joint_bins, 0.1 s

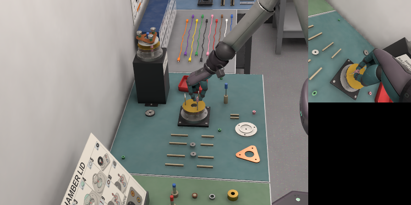R joints 16 32 8 113 85 9 -104, 553 -24 127, 0 0 -100, 98 20 0, 1, tips 15 34 124, 16 56 126, 6 45 62, -10 42 56, -22 42 51. Torso joints 755. Base. Camera 308 1378 1180, 23 -77 -60, -97 -23 -8

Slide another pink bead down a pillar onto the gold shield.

128 128 128 128 128 128 128 0 128 128 128 128 128 128 128 128 128 128 128 128 128 128 128 128 128 128 128
